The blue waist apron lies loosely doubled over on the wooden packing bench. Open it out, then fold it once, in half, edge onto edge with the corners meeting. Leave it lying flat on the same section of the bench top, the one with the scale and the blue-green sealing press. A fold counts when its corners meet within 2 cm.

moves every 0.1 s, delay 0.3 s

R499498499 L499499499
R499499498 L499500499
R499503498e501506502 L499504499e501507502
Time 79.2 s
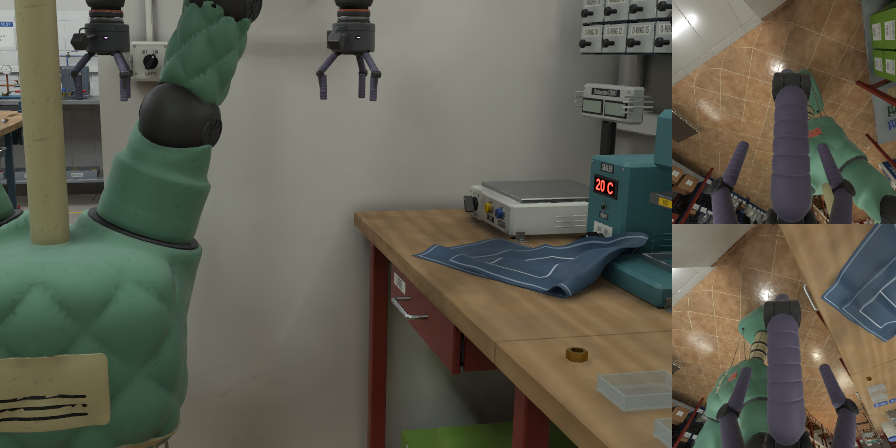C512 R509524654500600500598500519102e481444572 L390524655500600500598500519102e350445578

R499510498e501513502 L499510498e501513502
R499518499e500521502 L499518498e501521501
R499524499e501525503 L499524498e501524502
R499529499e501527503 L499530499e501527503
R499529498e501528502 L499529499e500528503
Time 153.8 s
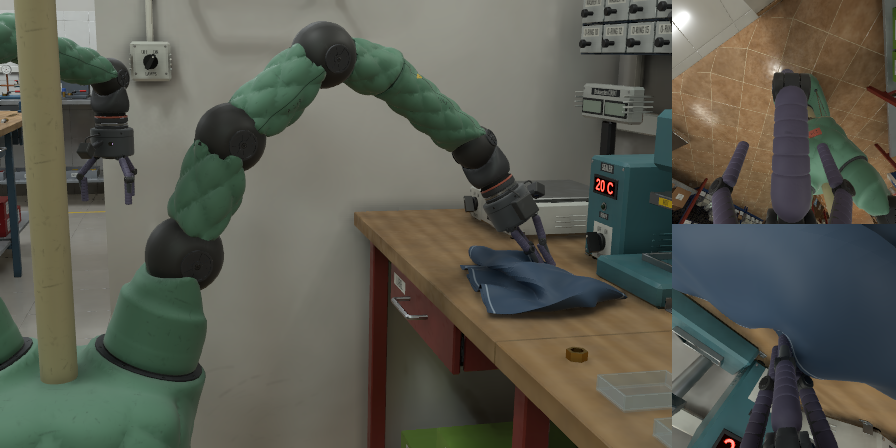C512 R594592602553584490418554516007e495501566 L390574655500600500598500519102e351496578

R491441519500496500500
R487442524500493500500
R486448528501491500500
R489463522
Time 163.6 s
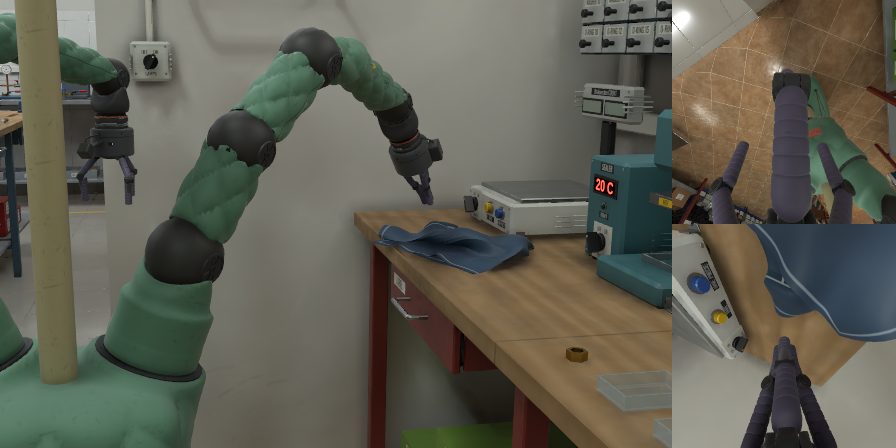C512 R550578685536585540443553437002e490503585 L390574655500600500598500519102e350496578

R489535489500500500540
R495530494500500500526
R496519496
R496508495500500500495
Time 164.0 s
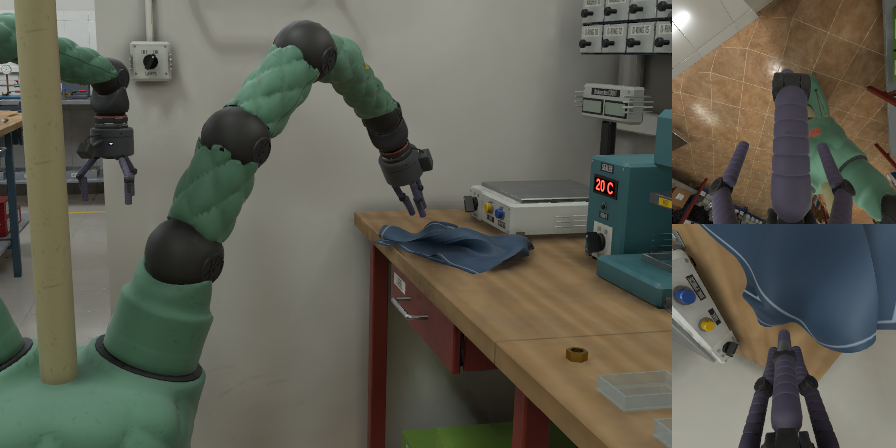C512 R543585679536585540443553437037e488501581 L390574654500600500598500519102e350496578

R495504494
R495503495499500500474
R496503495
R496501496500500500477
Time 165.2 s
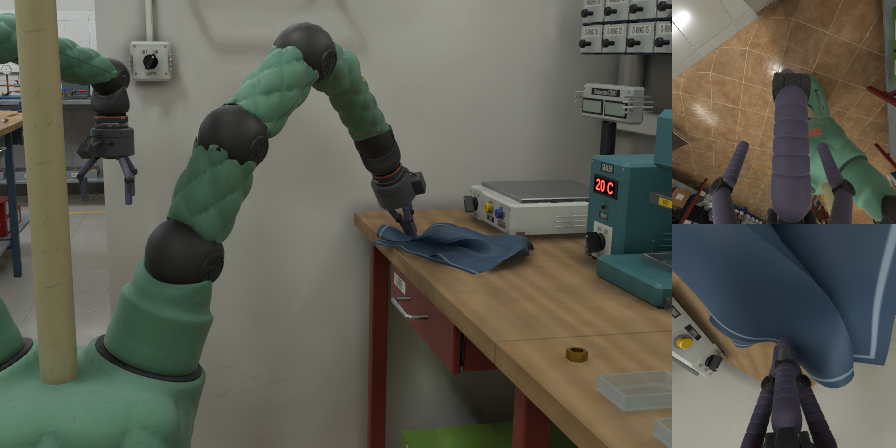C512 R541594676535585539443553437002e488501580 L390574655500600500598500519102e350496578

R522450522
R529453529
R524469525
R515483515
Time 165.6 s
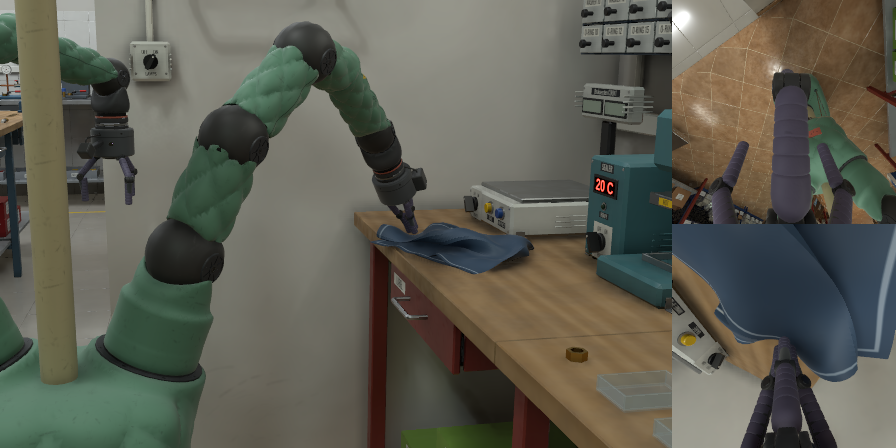C512 R543587677535585539443553437002e488501580 L390574655500600500598500519102e350496578

hold
R501495499501500499500
hold
hold
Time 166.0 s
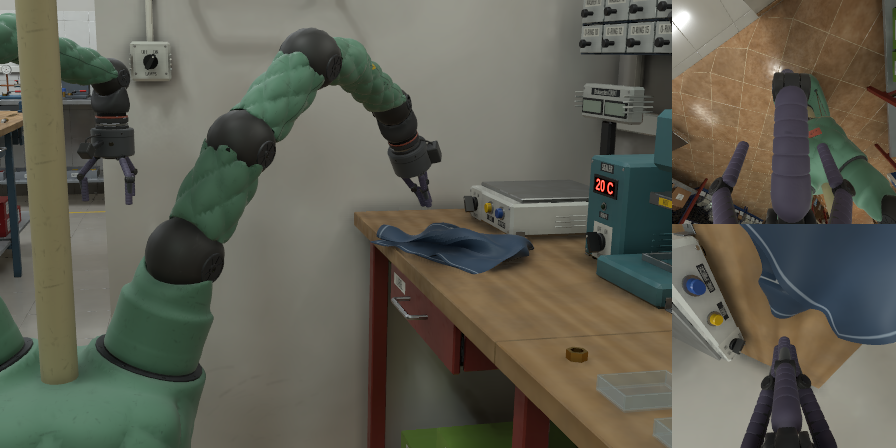C512 R550578685535585539443552437002e490503585 L390575655500600500598500519102e350496578

R479506494
R460514490
R450528487
R456538487
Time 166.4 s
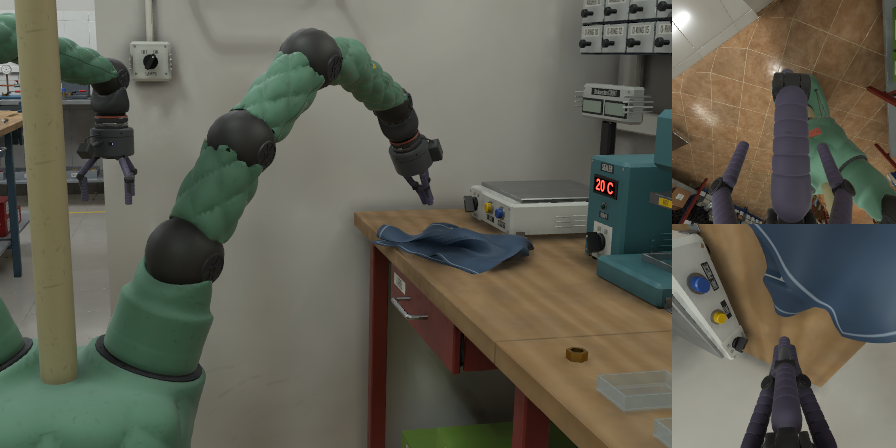C512 R550578685536585539443553437002e490503585 L390574655500600500598500519102e350496578

R471539491
R486531495
R499517503
R507507508
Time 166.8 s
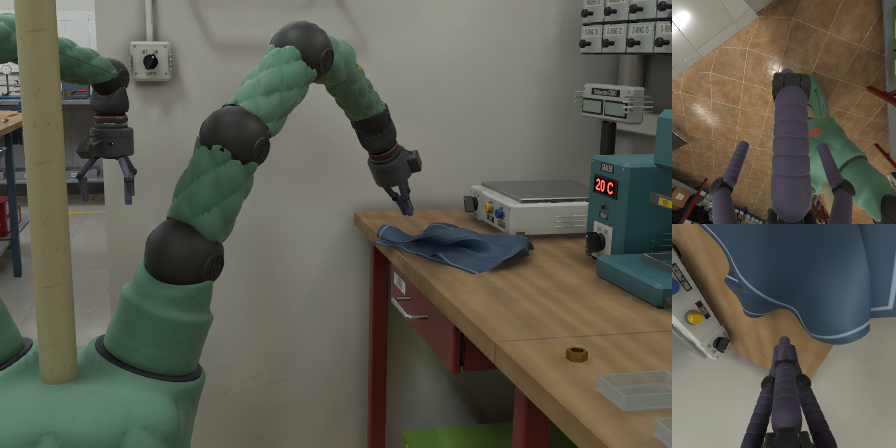C512 R536587681536585539443553437002e486501582 L390574654500600500598500519102e350496578

R512501513
R514499515
R516499517
R516499517
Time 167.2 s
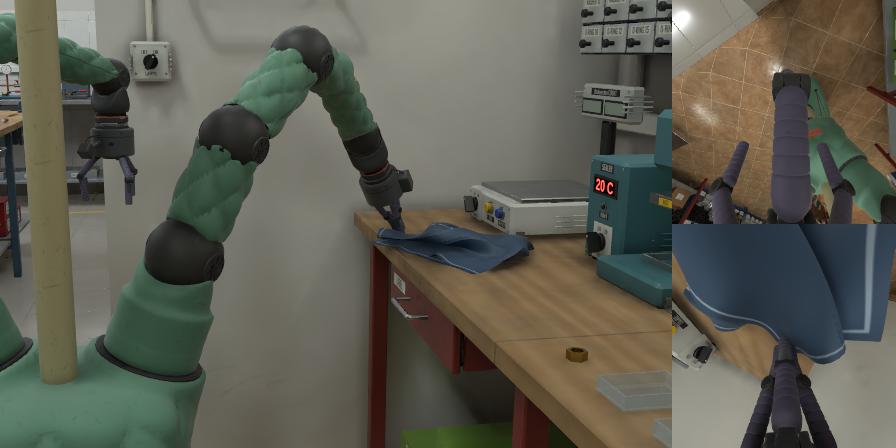C512 R536593683536585539443553437002e487503585 L390574655500600500598500519102e350496578

R516499517
R514498515
R510498511
hold
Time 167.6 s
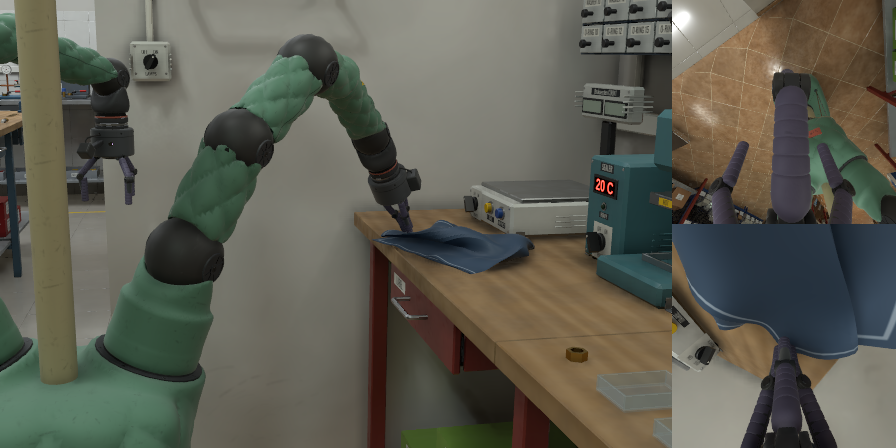C512 R541594688535585539443553437002e490507590 L390574655500600500598500519102e350496578

hold
hold
hold
hold
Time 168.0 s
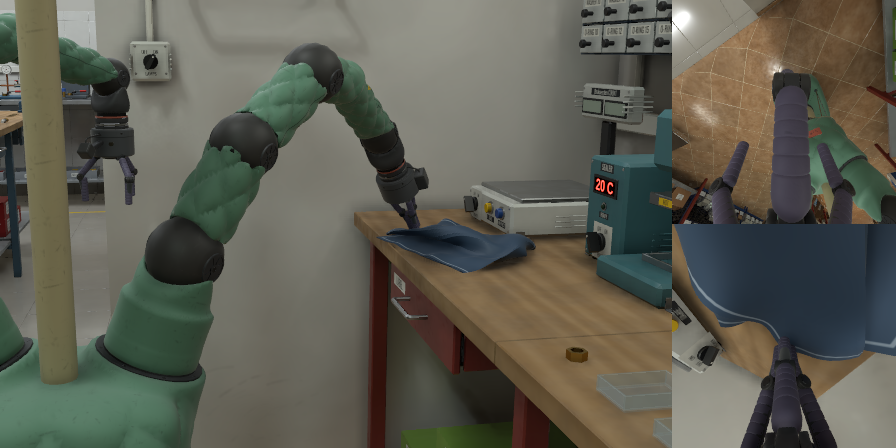C512 R544594692535585539443553437002e491509592 L390574655500600500598500519102e350496578

R506499502500502500500
R513500506500503500500
R519500509500504500500
R521499510500504500500
R522499510500505499500
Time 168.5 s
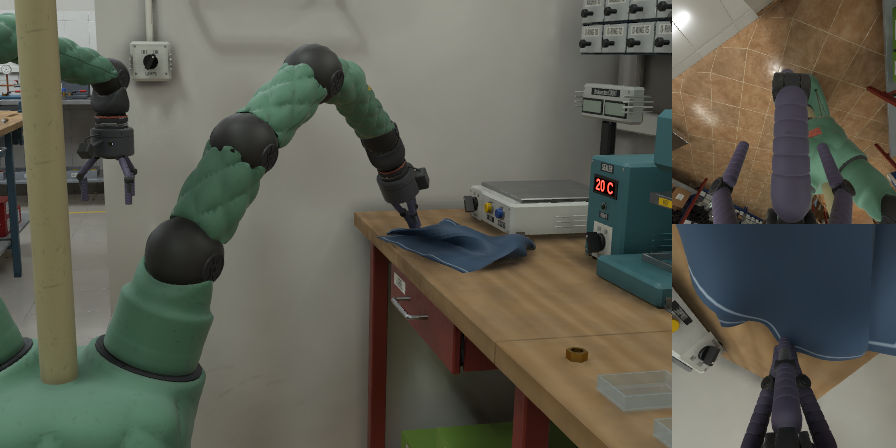C512 R545594692536585539442553438002e491510593 L390574655500600500598500519102e350496578

R522499509500505499500
R522499509501505499500
R521499509501505500500
R521499510501505500500
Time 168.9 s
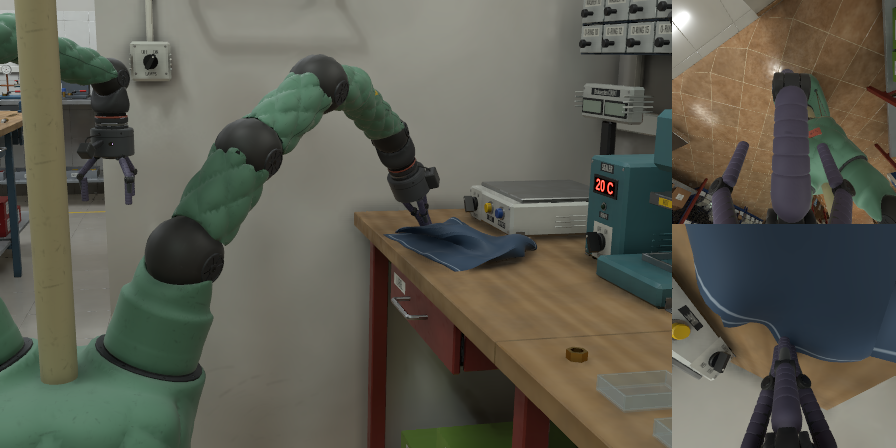C512 R552594696538585537439553441002e493515598 L390574655500600500598500519102e350496578

R521499510500505500500
R522499510500504500500
R521499509500504500500
R515499506
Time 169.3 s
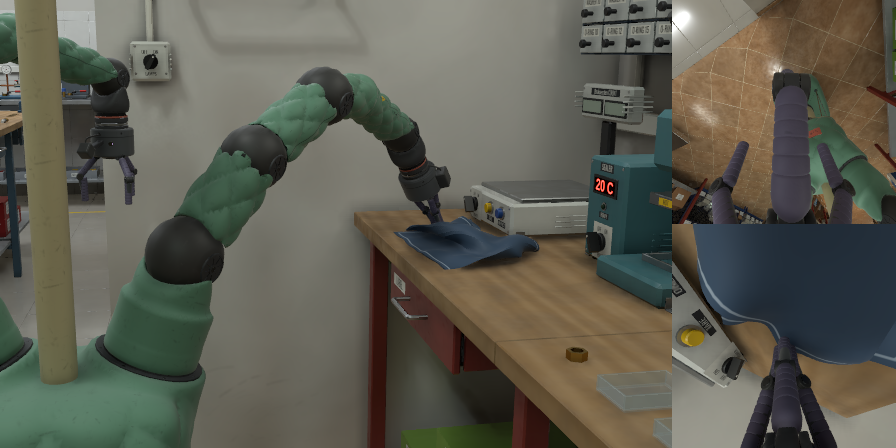C512 R559594699540585535436553444002e496520603 L390574655500600500598500519102e350496578

R508499503
hold
hold
hold
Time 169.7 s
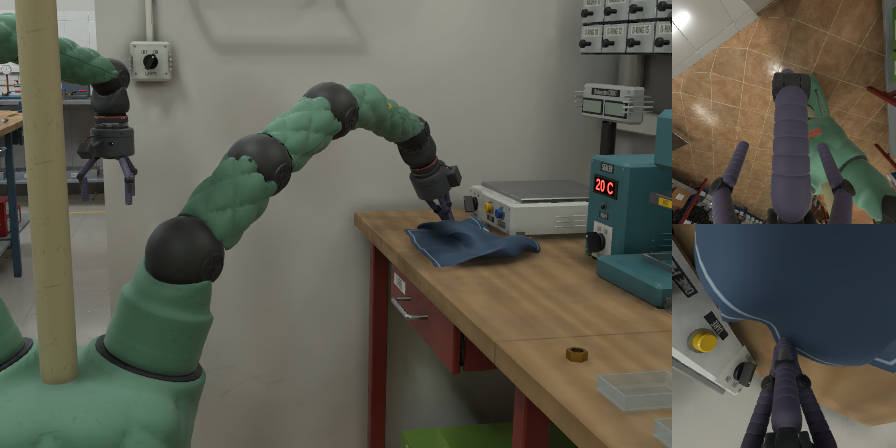C512 R565594702541585533434553447002e497526606 L390574655500600500598500519102e350496578

R499478499500501499510
R499456498500502500531
R498436495501506499500
R497429491500509500540
R496429488500513500540
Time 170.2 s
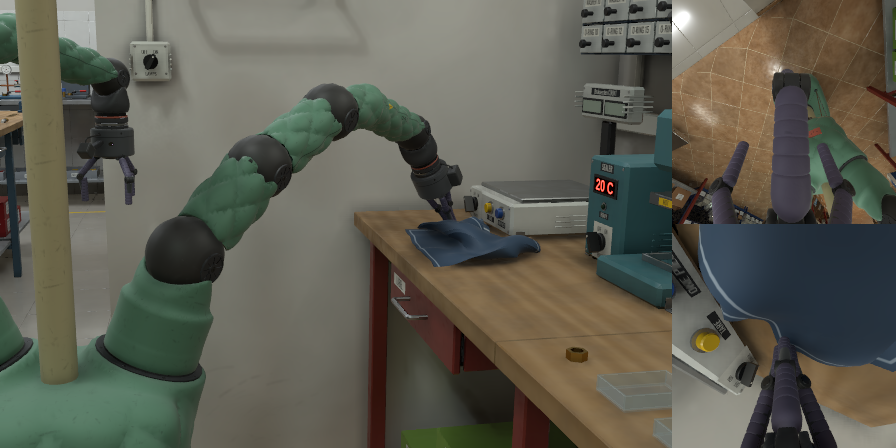C512 R565590702542585533434553447002e497525606 L390574655500600500598500519102e350496578

R496430487500515500540
R496431486500517500540
R496434486500517500537
R496452489
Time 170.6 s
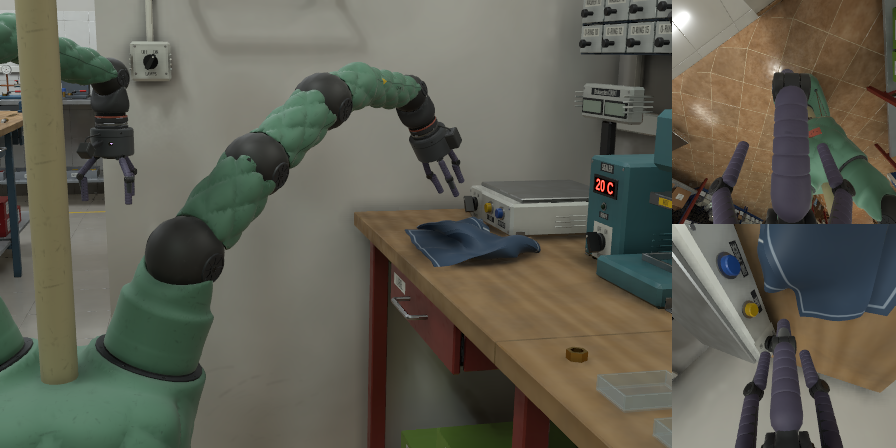C512 R564568699545585528428553455065e494520606 L390574655500600500598500519102e350496578

R497472493500507500500
hold
hold
hold
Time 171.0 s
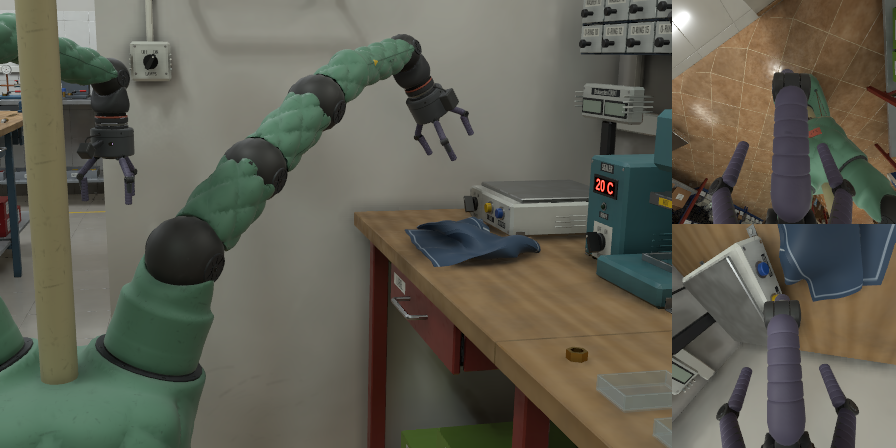C512 R564551696549585521422553466102e491523610 L390574655500600500598500519102e350496578

hold
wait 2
R498498497
hold
hold
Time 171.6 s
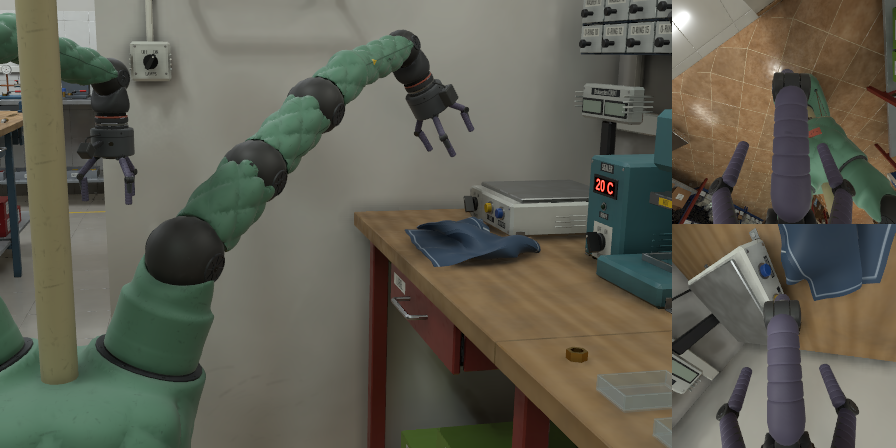C512 R564550696549585521422553467102e491523611 L390574655500600500598500519102e350496578

hold
hold
R494504495500492500490
R490510492500485500480
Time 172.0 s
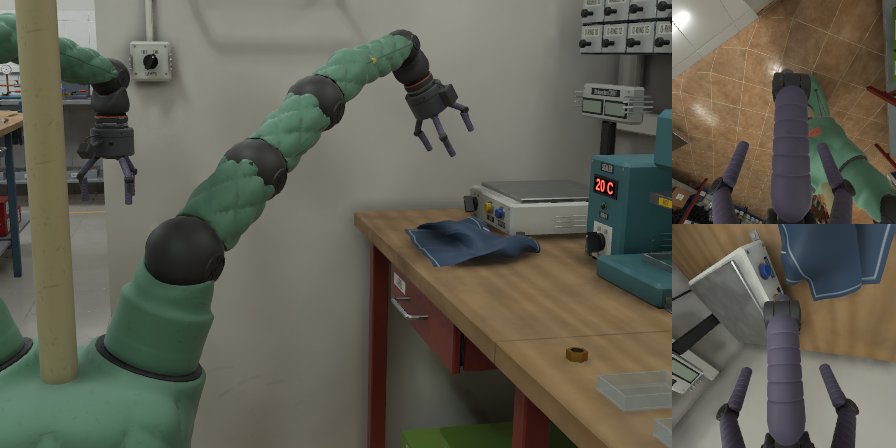C512 R563550696549585521422553467102e491522610 L390574655500600500598500519102e350496578

R485514487500479500500
R483515486500476500470
R483516486500476500500
R483516487500476500477
R484516487500476500500
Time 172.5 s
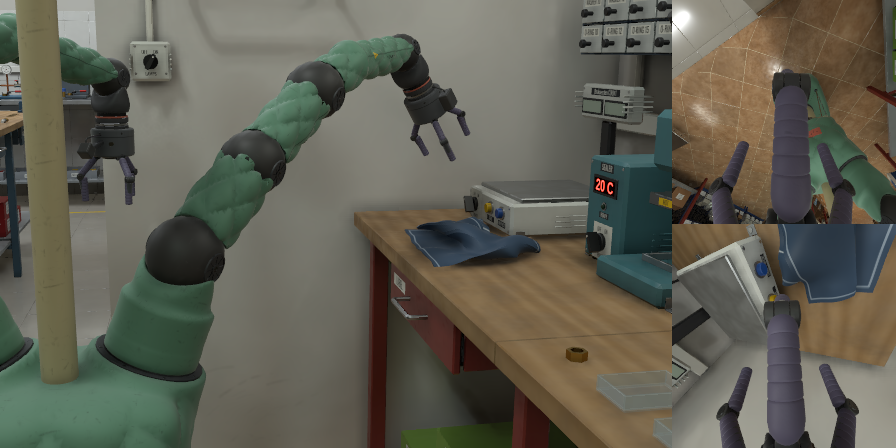C512 R561554694545585528428553455093e491512599 L390574654500600500598500519102e350496578

R485516487500475500490
R485516488500475500500
R487516488500475500492
R488515489500476500500
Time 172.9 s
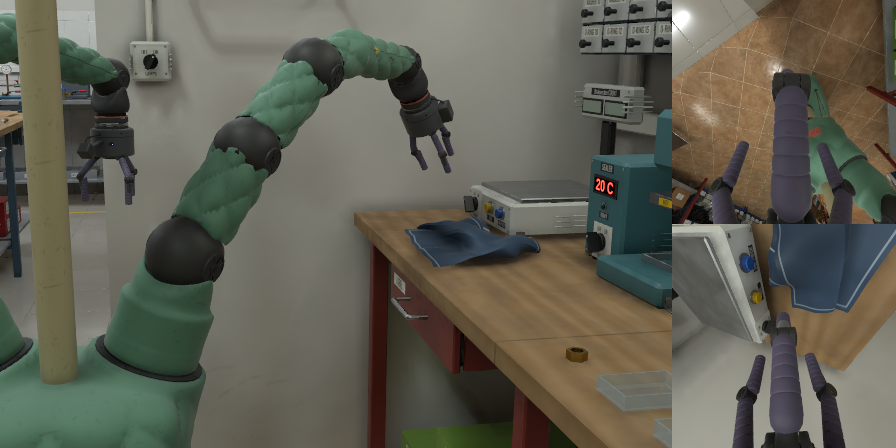C512 R556560690537585539443553438060e490505589 L390574655500600500598500519102e350496578

R489516490500476499494
R490516491500476499500
R491516492500475499495
R492516492500475498500
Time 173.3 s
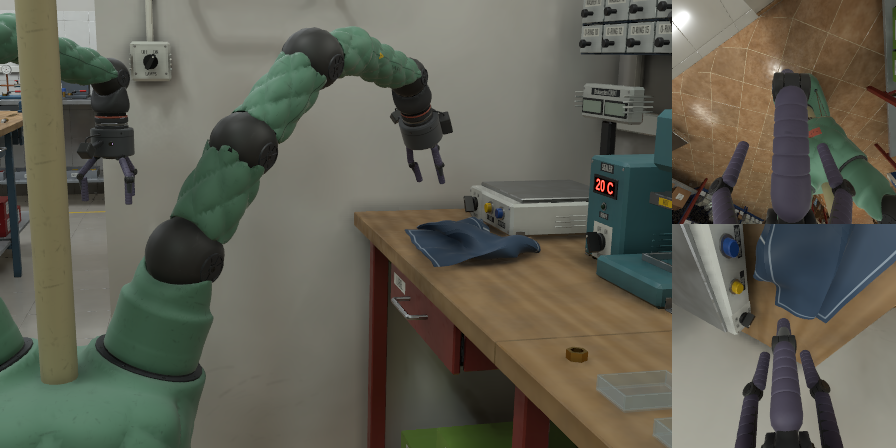C512 R552566687525585547462553424045e491503583 L390574655500600500598500519102e350496578

R492517492500475498495
R492517493500476498500
R493517493500476498495
R493517493500476498500
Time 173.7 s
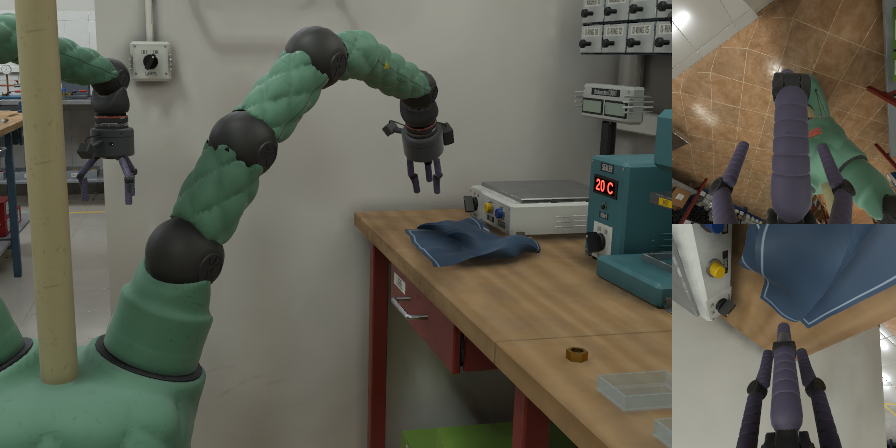C512 R549571684513584552485553417034e493503581 L390574655500600500598500519102e350496578

R494516493500476498500
R495510495500483499500
R497504496500490499500
R498500498
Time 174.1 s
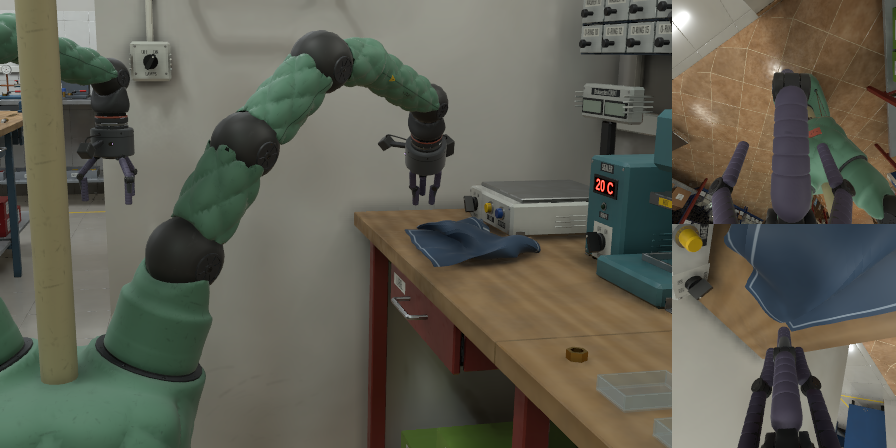C512 R547578683501584554508553416026e495505582 L390574655500600500598500519102e350496578

hold
hold
hold
hold
